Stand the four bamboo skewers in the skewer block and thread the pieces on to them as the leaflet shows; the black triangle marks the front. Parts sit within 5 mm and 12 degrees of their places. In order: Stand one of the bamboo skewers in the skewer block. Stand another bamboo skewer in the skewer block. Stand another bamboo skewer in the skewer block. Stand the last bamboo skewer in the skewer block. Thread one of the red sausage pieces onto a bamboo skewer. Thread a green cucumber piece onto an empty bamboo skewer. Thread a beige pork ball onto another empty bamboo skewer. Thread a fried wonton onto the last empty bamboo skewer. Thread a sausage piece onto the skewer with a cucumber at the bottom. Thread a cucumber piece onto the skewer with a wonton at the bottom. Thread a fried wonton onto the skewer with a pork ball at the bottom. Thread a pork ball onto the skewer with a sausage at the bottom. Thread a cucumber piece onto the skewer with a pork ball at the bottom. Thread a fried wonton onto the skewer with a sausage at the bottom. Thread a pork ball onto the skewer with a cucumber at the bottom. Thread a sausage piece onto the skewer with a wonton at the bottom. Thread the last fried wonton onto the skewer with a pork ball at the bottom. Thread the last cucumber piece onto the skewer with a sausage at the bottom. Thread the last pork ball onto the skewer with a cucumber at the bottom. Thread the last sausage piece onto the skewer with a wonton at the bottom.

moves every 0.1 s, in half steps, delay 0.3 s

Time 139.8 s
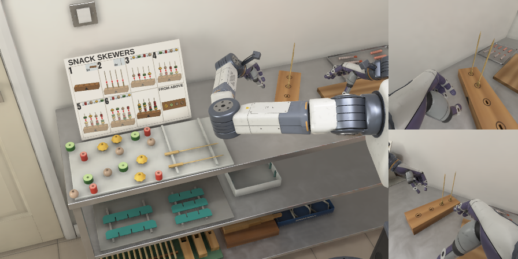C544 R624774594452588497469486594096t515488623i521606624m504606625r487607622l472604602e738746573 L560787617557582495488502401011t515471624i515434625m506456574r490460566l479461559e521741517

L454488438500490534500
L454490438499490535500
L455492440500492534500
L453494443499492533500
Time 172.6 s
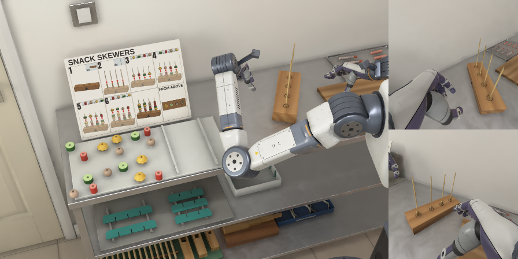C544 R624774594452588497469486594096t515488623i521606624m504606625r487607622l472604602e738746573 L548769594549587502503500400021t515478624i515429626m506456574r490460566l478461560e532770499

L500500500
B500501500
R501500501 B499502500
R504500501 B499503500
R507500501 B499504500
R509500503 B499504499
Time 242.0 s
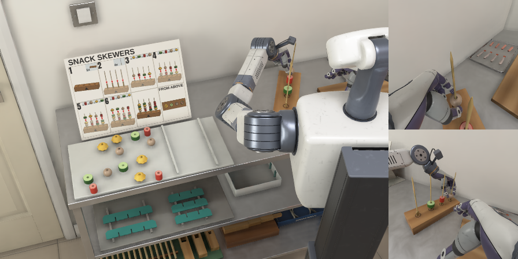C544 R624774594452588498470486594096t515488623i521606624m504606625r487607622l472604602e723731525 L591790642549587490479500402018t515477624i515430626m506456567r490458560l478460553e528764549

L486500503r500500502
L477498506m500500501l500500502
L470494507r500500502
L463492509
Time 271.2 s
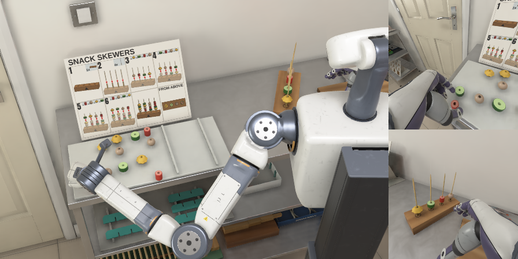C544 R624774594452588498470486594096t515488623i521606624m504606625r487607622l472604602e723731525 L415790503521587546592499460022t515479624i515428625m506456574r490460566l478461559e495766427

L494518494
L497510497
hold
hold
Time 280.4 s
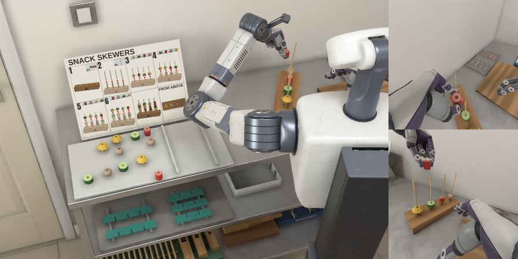C544 R624774594452588498470486594096t515488623i521606624m504606625r487607622l472604602e723731525 L578750615549587490479501402010t515471625i515438626m507455564r490458558l478459552e503756544

L518500498
L517502497
L516504496
L511506497
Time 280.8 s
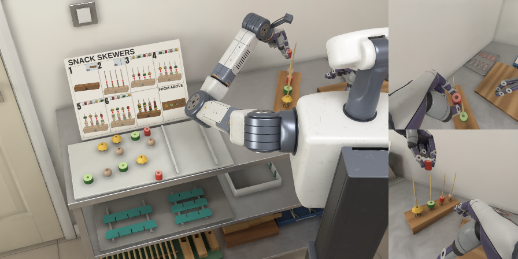C544 R624774594452588498470486594096t515488623i521606624m504606625r487607622l472604602e723731525 L580750614549587490479501402010t515471625i515438626m507455564r490458558l478459552e504756545

L504506499
L500508500
L500508500
L500510500
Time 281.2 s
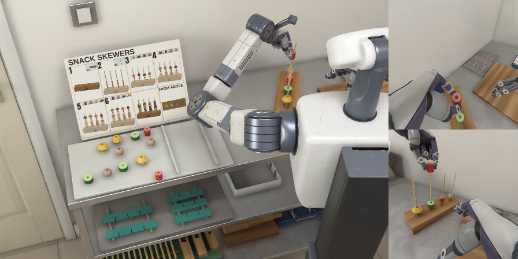C544 R624774594452588498470486594096t515488623i521606624m504606625r487607622l472604602e723731525 L583751614549587490479501402010t515471625i515438626m507455564r490458558l478459552e506757545

L500512500
L500514500
L501514499
L499512499
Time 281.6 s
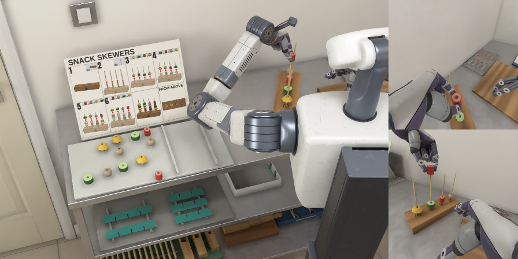C544 R624774594452588498470486594096t515488623i521606624m504606625r487607622l472604602e723731525 L583753613549587490479500402010t515471625i515438626m507455564r490458558l478459552e506758545

L500512500
L500512500
L500512500
L500510500
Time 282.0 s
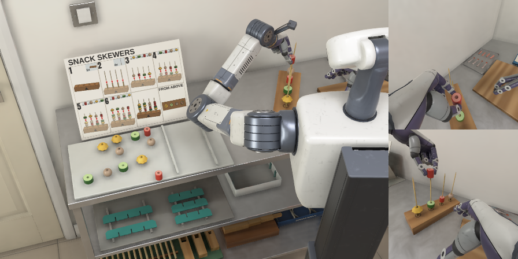C544 R624774594452588498470486594096t515488623i521606624m504606625r487607622l472604602e723731525 L583756613549587490479500402010t515471625i515438626m507455564r490458558l478459552e505759543

L501510501
L500512500
L500512500
hold
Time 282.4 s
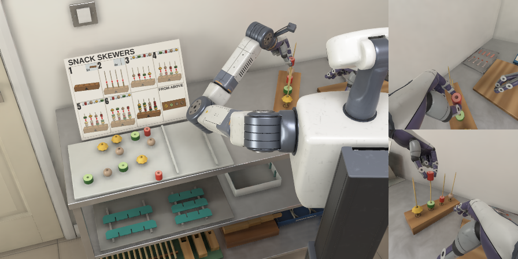C544 R624774594452588498470486594096t515488623i521606624m504606625r487607622l472604602e723731525 L583758613549587490479501402010t515471625i515438626m507455564r490458558l478459552e505761543

L500502500
hold
hold
L500506500
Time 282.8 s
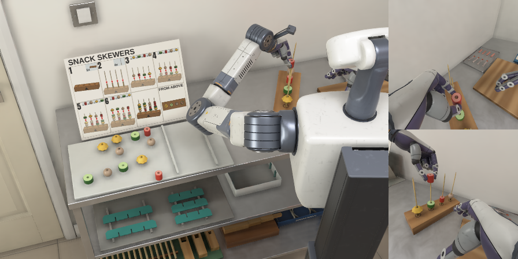C544 R624774594452588498470486594096t515488623i521606624m504606625r487607622l472604602e723731525 L583760613549587490479501402010t515471625i515438626m507455564r490458558l478459552e505762542

L501514501
L501524501
L503532500
L501538499
L503542500
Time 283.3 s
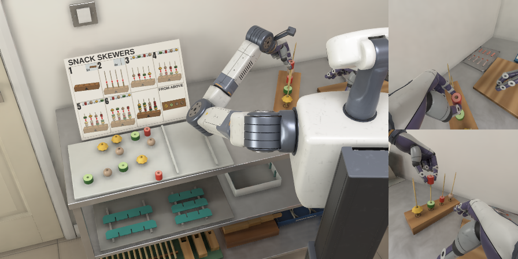C544 R624774594452588498470486594096t515488623i521606624m504606625r487607622l472604602e723731525 L583762614549587490479501402010t515471625i515438626m507455564r490458558l478459552e505762541

L503544500
L503542497
L503544497
L503542500
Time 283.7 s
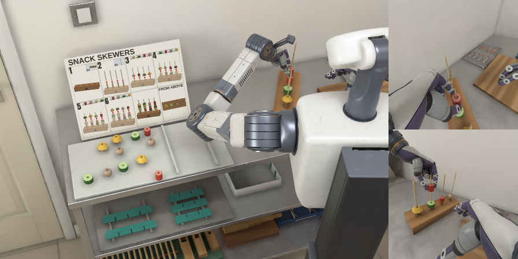C544 R624774594452588498470486594096t515488623i521606624m504606625r487607622l472604602e723731525 L584771614549587490479500402010t515471625i515438626m507455564r490458558l478459552e505766539

L503540500
L500534500
L499528499
L499518499
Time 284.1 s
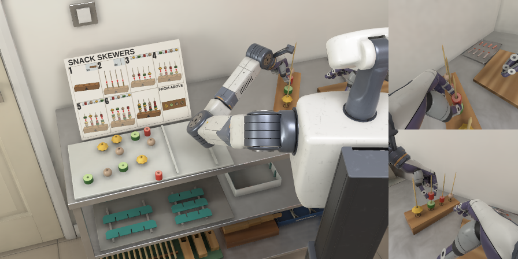C544 R624774594452588498470486594096t515488623i521606624m504606625r487607622l472604602e723731525 L585780613549587490479501402010t515471625i515438626m507455564r490458558l478459552e505770535

hold
hold
hold
Lt500496499i500504499
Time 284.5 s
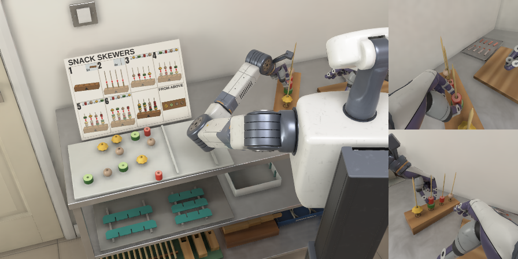C544 R624774594452588498470486594096t515488623i521606624m504606625r487607622l472604602e723731525 L585785613549587490479500402010t515471625i515438626m507455564r490458558l478459552e505772533

Lt499500500i500501500
L500500500t500502500i500498500
Lt500504500i500496500
Lt501507500i500491500m500500502r500500502l500500502
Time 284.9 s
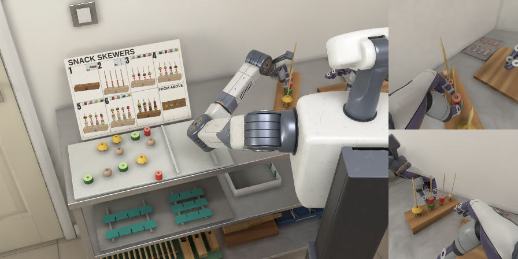C544 R624774594452588498470486594096t515488623i521606624m504606625r487607622l472604602e723731525 L585785613549587490479501402010t515471625i515438626m507455564r490458558l478459552e505772533

Lm500501505r500500503l500500503
Lt500502500i500496500m500500504r500501504l500501503
Lm499501507r500500504l500500503
Lr500500502
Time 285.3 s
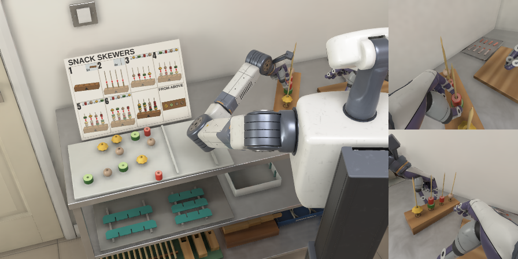C544 R624774594452588498470486594096t515488623i521606624m504606625r487607622l472604602e723731525 L584785613549587490479501402018t515477625i515431626m507455565r490458559l478459553e505772533

Lm500500502r500500502l500500502
L496500501m500500502r500500502
L489498503
L479498505r500500502l501500501
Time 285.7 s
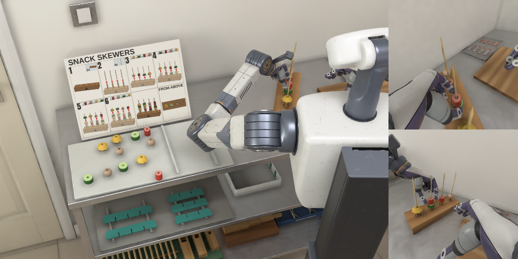C544 R624774594452588498470486594096t515488623i521606624m504606625r487607622l472604602e723731525 L585785613549587490479501402020t515477625i515429626m506457573r490458563l478459557e505772533

L470496507r500501501
L463492509
L456488510r500501501l500501501
L458488509
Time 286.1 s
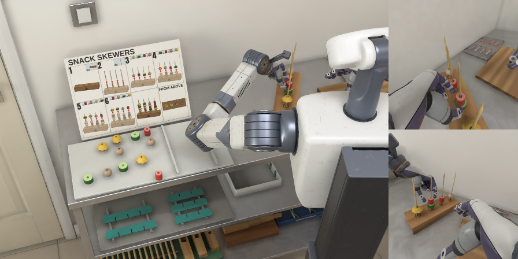C544 R624774594452588498470486594096t515488623i521606624m504606625r487607622l472604602e723731525 L581785614549587490479500402020t515477625i515429626m506457574r490459565l478460558e504772533

L463486509
L472484506
L480488503
L487492502
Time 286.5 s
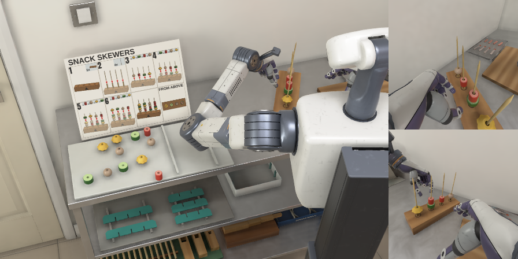C544 R624774594452588498470486594096t515488623i521606624m504606625r487607622l472604602e723731525 L572782616549587490479501402020t515477625i515429626m506457574r490460566l478461559e500769532

hold
hold
hold
L494498500t500505500i500495500
